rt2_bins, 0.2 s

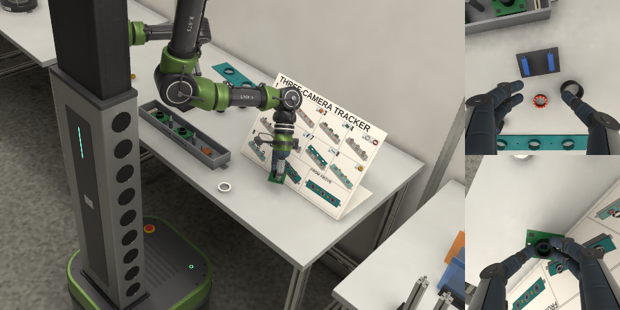R 260 -391 72, 1 0 -100, 73 69 1, 21, tips 0 -19 145, 12 19 146, -12 20 147. L 378 163 102, 0 0 -100, 26 97 0, 59, tips 0 39 146, 12 -37 147, -12 -38 147. Base. Camera -754 -1090 1123, 58 51 -63, 70 -71 8

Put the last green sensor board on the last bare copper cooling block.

0 131 155 128 126 122 70 242 128 128 128 128 128 128 128 128 128 128 128 128 128 128 128 134 128 128 128 128 128 128 128 128 128 128 128 128
